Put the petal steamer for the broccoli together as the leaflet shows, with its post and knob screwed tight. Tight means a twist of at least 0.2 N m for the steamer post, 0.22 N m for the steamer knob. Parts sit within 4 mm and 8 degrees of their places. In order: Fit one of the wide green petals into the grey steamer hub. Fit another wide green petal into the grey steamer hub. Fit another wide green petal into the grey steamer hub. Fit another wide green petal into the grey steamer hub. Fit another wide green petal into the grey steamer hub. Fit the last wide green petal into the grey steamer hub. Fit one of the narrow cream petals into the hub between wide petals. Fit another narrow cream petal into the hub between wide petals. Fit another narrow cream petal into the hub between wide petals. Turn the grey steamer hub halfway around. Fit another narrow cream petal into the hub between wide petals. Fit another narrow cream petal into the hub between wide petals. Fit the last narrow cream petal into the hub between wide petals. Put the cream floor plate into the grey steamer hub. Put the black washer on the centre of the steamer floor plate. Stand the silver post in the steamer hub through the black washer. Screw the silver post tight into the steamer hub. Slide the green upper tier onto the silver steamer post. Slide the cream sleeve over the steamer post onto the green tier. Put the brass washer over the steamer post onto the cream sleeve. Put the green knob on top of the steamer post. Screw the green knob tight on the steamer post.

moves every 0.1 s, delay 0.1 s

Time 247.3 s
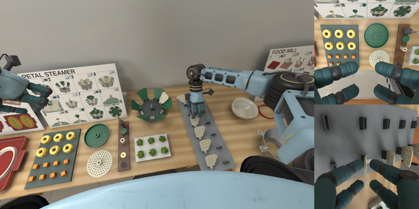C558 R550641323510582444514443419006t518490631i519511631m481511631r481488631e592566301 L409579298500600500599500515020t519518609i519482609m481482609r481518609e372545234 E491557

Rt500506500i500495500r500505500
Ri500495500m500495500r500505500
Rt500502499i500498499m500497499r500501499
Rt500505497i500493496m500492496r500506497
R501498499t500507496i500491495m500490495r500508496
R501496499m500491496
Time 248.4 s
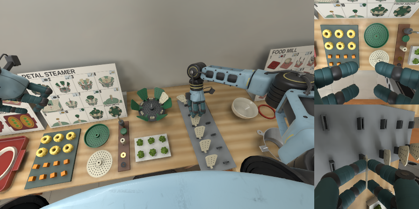C558 R550638323510582444514443419000t518494631i519508631m481507631r481492631e593565301 L409579298500600500599500515020t519518609i519482609m481482609r481518609e372545234 E491557

R501491499
R501494499
hold
hold
hold
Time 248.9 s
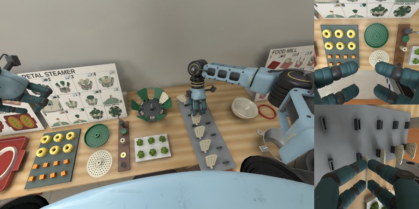C558 R551635323510582444514443419000t518494631i519508631m481507631r481492631e594564301 L409579298500600500599500515020t519518609i519482609m481482609r481518609e372545234 E491557

R500494499
R501487499
R501476499
R501468499500501500500
R500461502500506500500
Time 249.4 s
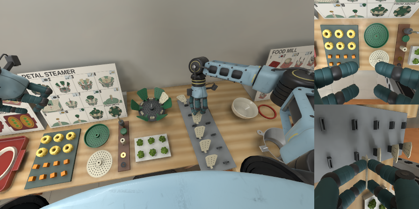C558 R551630323510582444514443419000t518494631i519508631m481507631r481492631e595563300 L409579298500600500599500515020t519518609i519482609m481482609r481518609e372545234 E491557

R497459504500512500500
R493467507499518500500
R488478508499521501500
R485488508499523501500
R483494509499524501500t500505498i500491496
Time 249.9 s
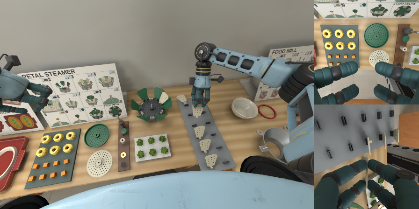C558 R548617326499582443498443418000t518494631i519508631m481507631r481492631e598558300 L409579298500600500599500515020t519518609i519482609m481482609r481518609e372545234 E491557

R483497509500525500500
R483499508500525500500
R483499507500525501500e503498499
R483499506500525501500
R483499506500525501500
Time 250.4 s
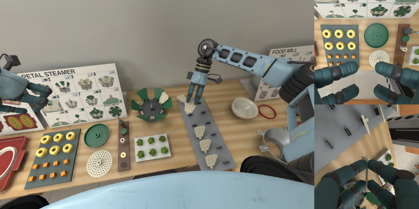C558 R540616330479582447470443423000t518494631i519508631m481507631r481492631e598558299 L409579298500600500599500515020t519518609i519482609m481482609r481518609e372545234 E491557

R484499505500525501500
R485499504500525501500
R485499503501525501500
R485499502501525501500
R484499501500525500500
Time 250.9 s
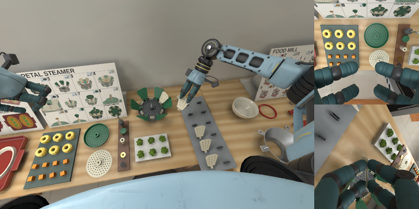C558 R533615332462582458446443438000t518494631i519508631m481507631r481492631e601557297 L409578298500600500599500515020t519518609i519482609m481482609r481518609e372545234 E491557

R483499500500524501500
R483499500500524501500
R483499500501524501500
R484499500501525501500
R485499499500525501500
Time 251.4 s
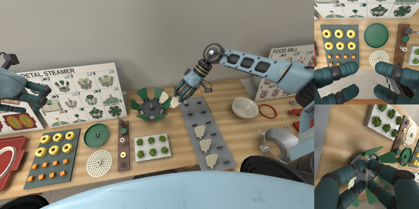C558 R525615333449582475427443462000t518494631i519508631m481507631r481492631e606557293 L409578298500600500599500515020t519518609i519482609m481482609r481518609e372545234 E491557

R485500498500525500500
R485500498500525500500
R486500498501525500500
R487499497501524501500
R488499496501524501500
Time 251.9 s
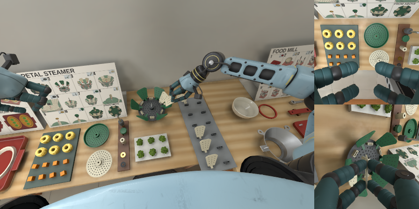C558 R519615334444583493418444487000t518494631i519508631m481507631r481492631e608556290 L409578298500600500599500515020t519518609i519482609m481482609r481518609e372545234 E491557

R490499495500524501500
R492499494500524501500
R494499494500521500500
R495499493500516500500
R492499492500511501500e500517496
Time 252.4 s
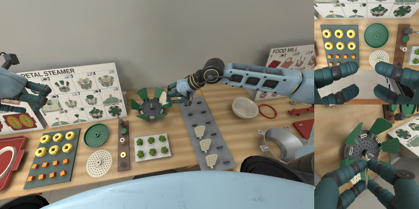C558 R515615333444582512419443513000t518494631i519508631m481507631r481492631e611556288 L409578298500600500599500515020t519518609i519482609m481482609r481518609e372545234 E491557

R495499493501510501500e500541488
R492502493502508500500e492568482
R496505496502509500500e483589471
R505511499500512500500e478588463
R511516501499513500500e481568463
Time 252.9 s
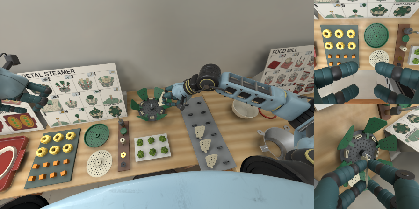C558 R512616330446582519421443522000t518494631i519508631m481507631r481492631e609573283 L409579298500600500599500515020t519518609i519482609m481482609r481518609e372545234 E491557

R511519500499512500500e485546469
R505525499e488530477
R501530498
R500530498
R500524498
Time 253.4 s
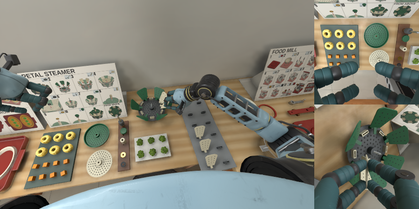C558 R515627331448582525425443532000t518494631i519508631m481507631r481492631e602594271 L409579298500600500599500515020t519518609i519482609m481482609r481518609e372545234 E491557

R500514498
hold
hold
hold
R501501498
R501503498
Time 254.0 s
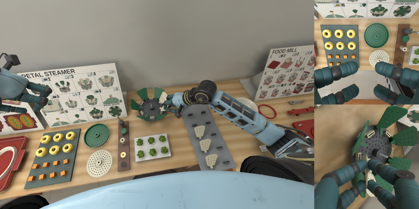C558 R514630331448582525425443532000t518494631i519508631m481507631r481492631e602595269 L409579298500600500599500515020t519518609i519482609m481482609r481518609e372545234 E491557

R501504497
R501505498
hold
R501502499
hold
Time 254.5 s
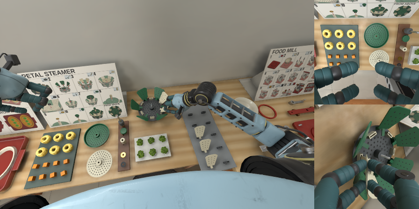C558 R515632330448582525425443532000t518494631i519508631m481507631r481492631e602595269 L409579298500600500599500515020t519518609i519482609m481482609r481518609e372545234 E491557

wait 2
R501500499
R500501499
R500502499
R500502499500501500500
R500502499
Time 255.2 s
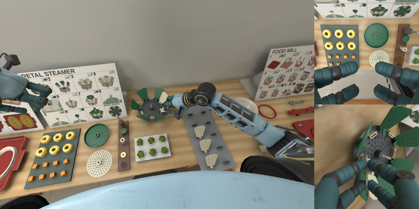C558 R515633330448582525425443532000t518494631i519508631m481507631r481492631e602596268 L409579298500600500599500515020t519518609i519482609m481482609r481518609e372545234 E491557

R501502499
R501502499
R501502499t500504499m500492496r500508496
hold
hold
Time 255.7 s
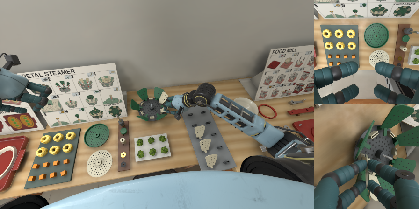C558 R515634330449582525425443533000t518494631i519508631m481507631r481492631e602596268 L409579298500600500599500515020t519518609i519482609m481482609r481518609e372545234 E491557

hold
R500502499
R500503499
hold
Ri500493497m500494497r500506497
Rt500501499i500498499m500498499r500502499
